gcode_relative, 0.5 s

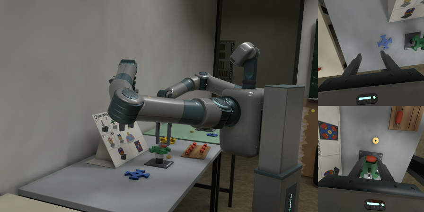R 506 76 110, 0 0 -100, -93 -36 0, 52. L 400 445 263, 0 0 -100, 34 -94 0, 75. Base. Camera -627 1360 540, 67 -73 -13, -73 -68 4

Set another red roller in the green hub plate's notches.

T1 G91 G1 X-3.7 Y-35.6 Z12.9 A0.0 B0.0 C16.7 S52.0
